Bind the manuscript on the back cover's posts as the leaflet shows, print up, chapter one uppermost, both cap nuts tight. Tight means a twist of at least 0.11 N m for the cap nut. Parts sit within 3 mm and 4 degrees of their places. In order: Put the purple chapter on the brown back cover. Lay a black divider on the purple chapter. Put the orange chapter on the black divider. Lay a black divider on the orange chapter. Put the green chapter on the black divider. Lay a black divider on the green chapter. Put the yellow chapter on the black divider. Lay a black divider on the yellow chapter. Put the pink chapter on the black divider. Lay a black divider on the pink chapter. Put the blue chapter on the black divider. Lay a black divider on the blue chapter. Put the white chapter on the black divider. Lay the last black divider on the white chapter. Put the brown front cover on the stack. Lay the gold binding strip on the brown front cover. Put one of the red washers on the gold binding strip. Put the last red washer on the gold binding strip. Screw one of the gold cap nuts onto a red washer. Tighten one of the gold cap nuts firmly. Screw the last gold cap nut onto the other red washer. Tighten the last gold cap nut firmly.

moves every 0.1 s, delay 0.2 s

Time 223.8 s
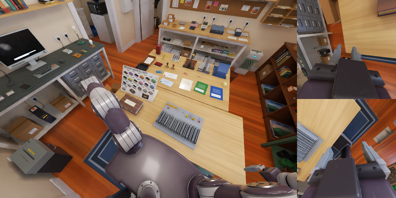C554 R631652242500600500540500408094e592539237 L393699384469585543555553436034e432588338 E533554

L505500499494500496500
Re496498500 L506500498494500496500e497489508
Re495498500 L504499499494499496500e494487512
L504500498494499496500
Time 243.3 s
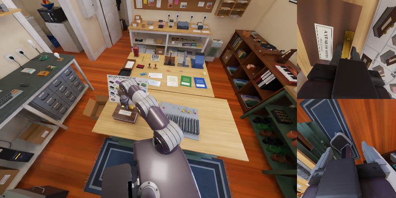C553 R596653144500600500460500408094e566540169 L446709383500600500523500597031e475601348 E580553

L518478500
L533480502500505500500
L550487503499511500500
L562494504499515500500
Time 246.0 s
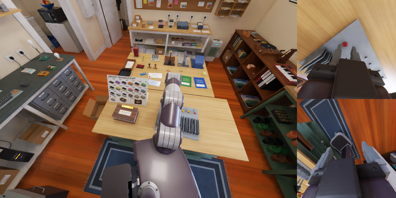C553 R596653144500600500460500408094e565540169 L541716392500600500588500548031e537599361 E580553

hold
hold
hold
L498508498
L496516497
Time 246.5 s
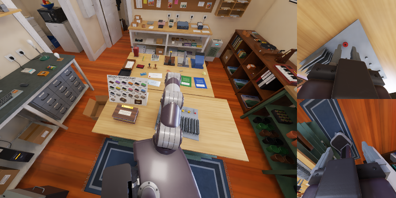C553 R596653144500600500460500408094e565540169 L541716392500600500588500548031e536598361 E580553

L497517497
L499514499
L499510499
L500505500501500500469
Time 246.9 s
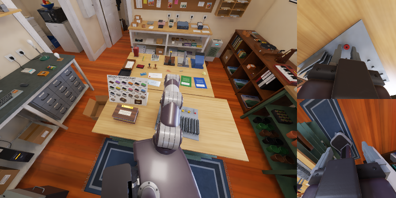C553 R596653144500600500460500408094e565540169 L540721391500600500588500548031e536603361 E580553

hold
L500501499
hold
hold
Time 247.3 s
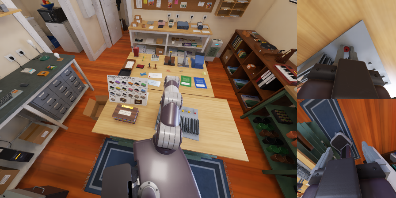C553 R596653144500600500460500408094e565540169 L540724391500600500588500548019e536605361 E580553

hold
L499496499
L498491499
L495481499500499500500
L488472498500497500500
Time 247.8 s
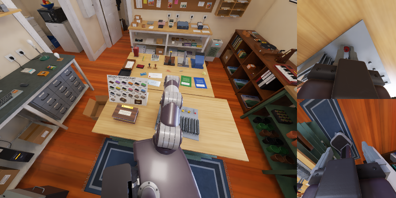C553 R596653144500600500460500408094e565540169 L540722391500600501588500548019e536604361 E580553

L473468496500492500500
L458469495499486500500
L449475494499483500500
L444481494499482501500
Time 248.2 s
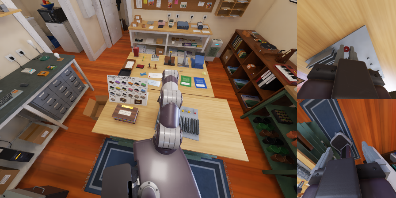C553 R596653144500600500460500408094e565540169 L531710390500600501583499556019e531593360 E580553

L442486494499482501500
L442488494500482501500
L442491493500482501500
L442493493500482501500
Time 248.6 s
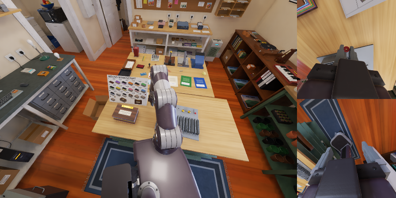C553 R596653144500600500460500408094e566540169 L507702387501600500565499576019e515584358 E580553

L441494493500482501500
L441495493500482501500
L441497494500483501500
L442498494500484501500
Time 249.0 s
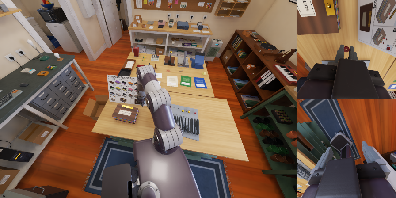C553 R596653144500600500460500408094e566540169 L485699384501600501545499589019e498582353 E580553

L451499494500489501500
L462501495500495501500
L476503497
L488503499
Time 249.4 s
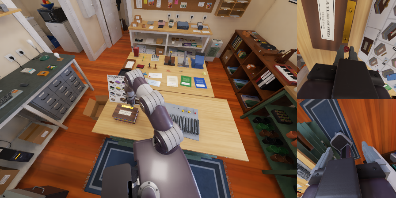C553 R596653144500600500460500408094e566540169 L460698381501600500524499597019e484585348 E580553

L496502500
hold
hold
L500500499
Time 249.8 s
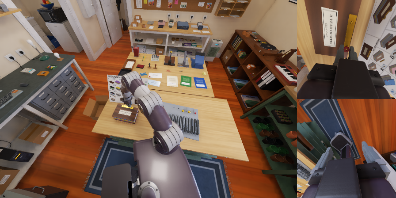C553 R596653144500600500460500408094e566540169 L455698381500600500523500597019e480587347 E580553

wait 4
L501501500
L502501500
hold
hold
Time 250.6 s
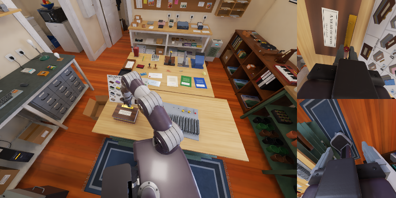C553 R596653144500600500460500408094e566540169 L454698381500600500523500597019e480587347 E580553

hold
L505507499
L508514499
L506514500
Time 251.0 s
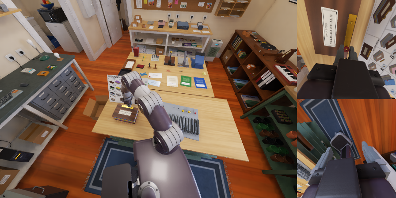C553 R596653144500600500460500408094e566540169 L455699381500600500523500597019e480587347 E580553

L503511500
hold
L500502499
hold
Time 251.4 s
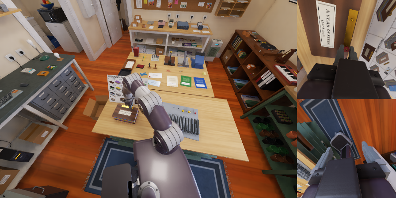C553 R596653144500600500460500408094e566540169 L457704381500600500523500597019e481591348 E580553

hold
L501501499
L501503499
L501505500
L501506500
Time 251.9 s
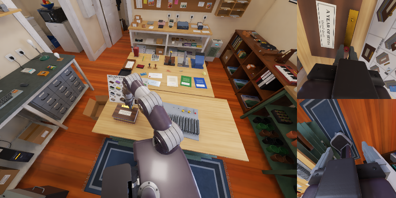C553 R596653144500600500460500408094e566540169 L457704381500600500523500597019e480591348 E580553

L501501499
hold
hold
hold
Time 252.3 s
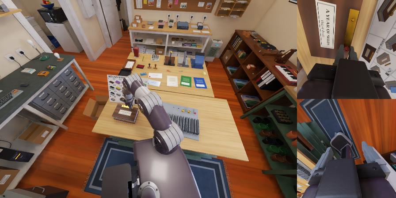C553 R596653144500600500460500408094e566540170 L457705381500600501523500597019e480592349 E580553

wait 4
L500502500
L500503500
hold
hold
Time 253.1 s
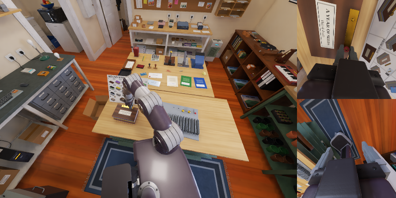C553 R596653144500600500460500408094e566540170 L457705381500600500523500597019e480592348 E580553

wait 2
L501503501
L501503500
L501503498
L500503498
L499503499
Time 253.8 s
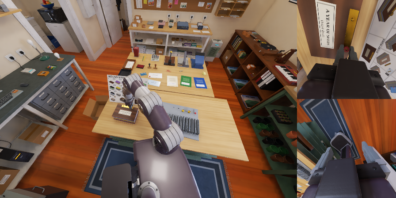C553 R596653144500600500460500408094e566540170 L457705381500600500523500597019e480592349 E580553

hold
hold
L500503500
L500503501
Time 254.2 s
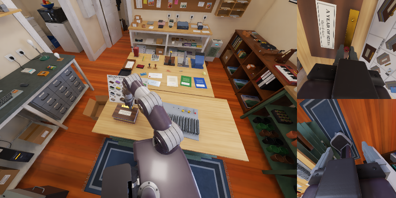C553 R596653144500600500460500408094e566540170 L456705381500600500523500597019e480592348 E580553

L501503502
L501502500
L501501498500500500500
L501502498
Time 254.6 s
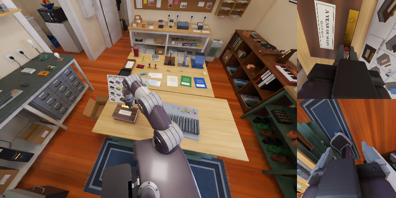C553 R596653144500600500460500408094e566540169 L457705381500600500523500597019e480593348 E580553

L501503499
L501503499
L501503499
L501503499
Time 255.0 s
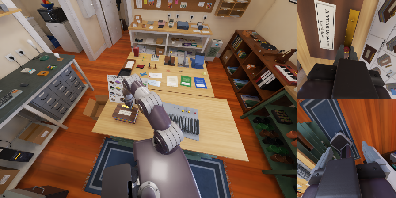C553 R596653144500600500460500408094e566540169 L457706381500600500523500597019e480593348 E580553

L501503499
L501503500
L501503500
L501503500
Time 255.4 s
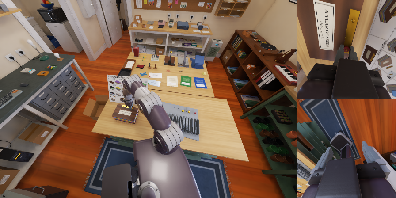C553 R596653144500600500460500408094e566540169 L457707381500600500523500597019e480594348 E580553

L501503499
L501502499
L500503499
hold
L500504500
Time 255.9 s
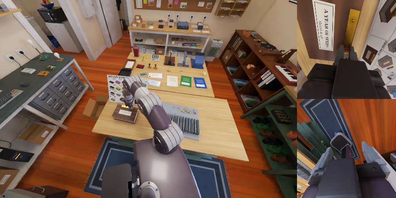C553 R596653144500600500460500408094e566540169 L456708381500600500523500597019e480595349 E580553

hold
L501503500
hold
hold
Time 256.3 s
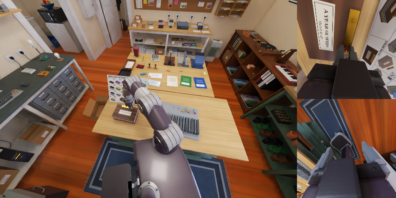C553 R596653144500600500460500408094e566540170 L456708381500600500523500597019e480595349 E580553

L500501500
hold
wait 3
L501502500500500500515
L501502500500500500510
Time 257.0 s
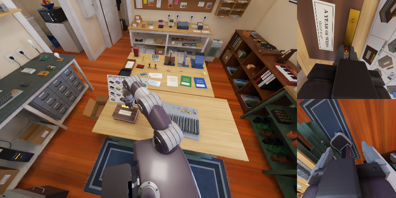C553 R596653144500600500460500408094e566540169 L456708381500600500523500597019e480595349 E580553

L500501500
L500500500
L500497500
L501489500
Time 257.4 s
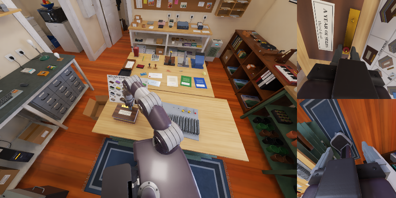C553 R596653144500600500460500408094e566540169 L456708381500600500523500597029e480595349 E580553

L505483498
L517486493
L531492489500501500500
L547496486500502500500
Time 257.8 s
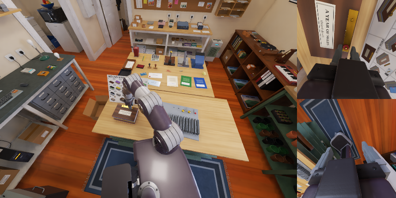C553 R596653144500600500460500408094e566540169 L457704381500600500523500597029e481591348 E580553

L557499487500503500500
L561500489499505500500
L561501490499506500500
L560503492500506499500
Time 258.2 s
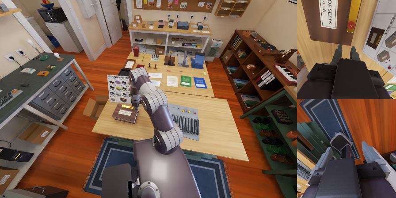C553 R596653144500600500460500408094e566540169 L476701376499600501526500597029e491582350 E580553

L560503493500506499500
L561503494500506499500
L562504495500506499500
L562504496500506499500
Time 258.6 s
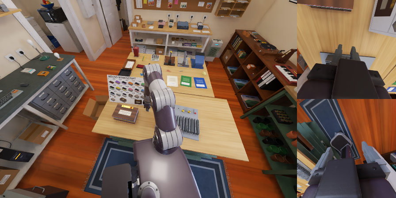C553 R596653144500600500460500408094e565540169 L499702373499600500533500594029e508579353 E580553

L561504497500507499500
L561504497500507499500
L562505498500506499500
L562505499500506499500
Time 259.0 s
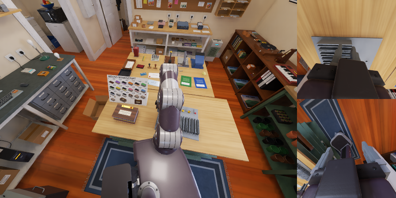C553 R596653144500600500460500408094e565540169 L529703372499600500543500590029e529580354 E580553

L561505499500506499500
L561505500500506499500
L562506500499507499500
L561507500499506499500
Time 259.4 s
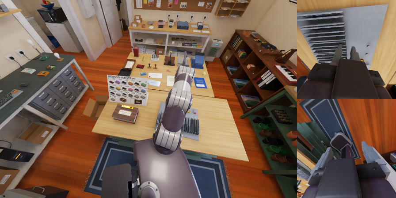C553 R596653144500600500460500408094e565540169 L556705372499600500551500586029e549583351 E580553

L561507501500506498500
L561507502500506498500
L561509503500506499500
L561510503500505499500
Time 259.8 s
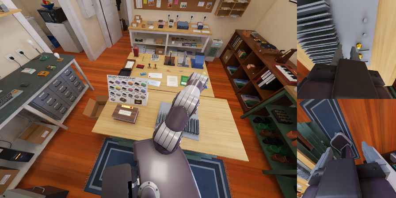C553 R596653144500600500460500408094e565540169 L582707372499600500559501581029e565589345 E580553

L557511503501504498500
L547513503
L534513502
L519510501500500499500
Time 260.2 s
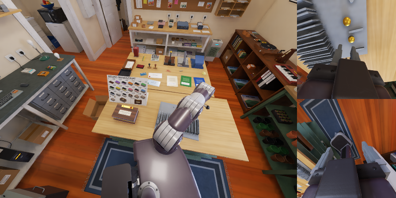C553 R596653144500600500460500408094e565540169 L608711374499600500565501576029e577603340 E580553

L508507501
L502505501
hold
hold
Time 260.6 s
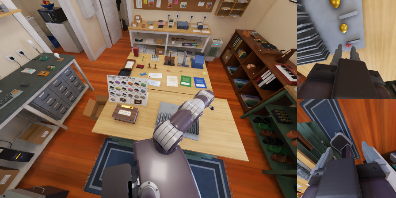C553 R596653144500600500460500408094e564540169 L618715374499600500565501576029e580614338 E580553

hold
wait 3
L499500500
L498500500
hold
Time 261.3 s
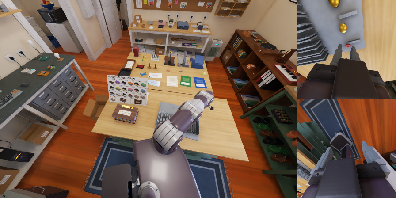C553 R596653144500600500460500408094e565540169 L618716375500600500565500576029e580615338 E580553

hold
L505509500500492500500
L509517500500486500500
L506519500500490500500
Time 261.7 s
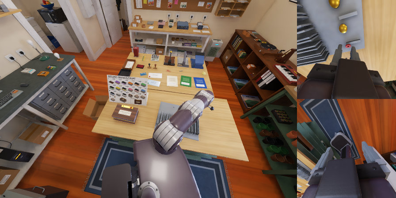C553 R596653144500600500460500408094e565540169 L618716375500600500565500576029e580614338 E580553

L502516500
L500510500
L500505500500500499487
hold
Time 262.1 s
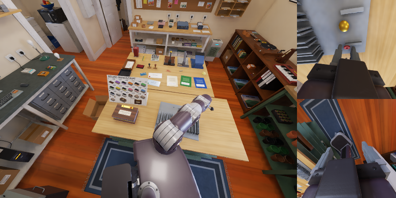C553 R596653144500600500460500408094e565540169 L620722375499600500554501584029e580626336 E580553

hold
hold
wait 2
L503500496
L505500494501500500515
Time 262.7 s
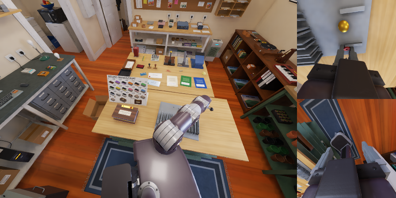C553 R596653144500600500460500408094e565540169 L621724375500600500554500584019e580627336 E580553

L504500495501500500509
hold
hold
L499501501
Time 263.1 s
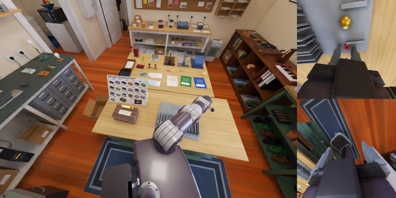C553 R596653144500600500460500408094e565540169 L622723373500600501554500584028e581626335 E580553

L496501502
L493501503
L495501502
hold
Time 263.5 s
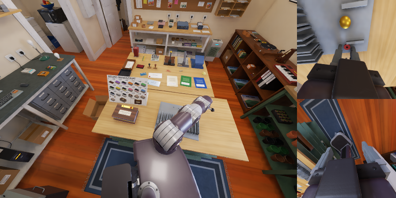C553 R596653144500600500460500408094e565540169 L622723373500600500554500584028e581626335 E580553

hold
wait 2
L499501501
L499501502500500500472
hold
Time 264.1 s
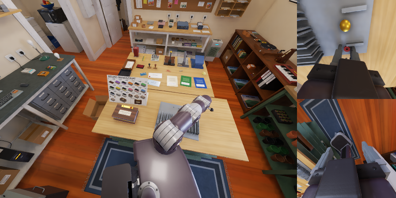C553 R596653144500600500460500408094e565540169 L621724374500600500554500584028e580625336 E580553

hold
hold
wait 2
L500496500
L498491500
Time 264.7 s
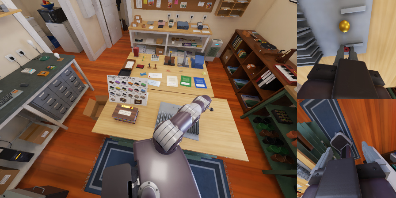C553 R596653144500600500460500408094e565540169 L621724374500600500554500584018e580626336 E580553

L489483500
L476477499499499500500
L458476498
L443478498499498501500
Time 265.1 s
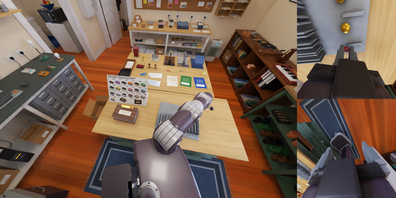C553 R596653144500600500460500408094e565540169 L617718374500600501554499584018e580619337 E580553

L436482498500497501500
L435486499500496501500
L434489499499496502500
L434491499499496502500
